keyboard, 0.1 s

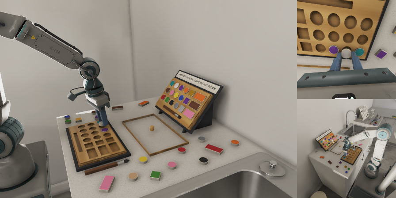R -199 406 813, 11 99 8, -59 0 80, 27. Base. Camera 447, -1 36 93, 100 4 0

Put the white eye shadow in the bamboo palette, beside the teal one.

> f1 x2
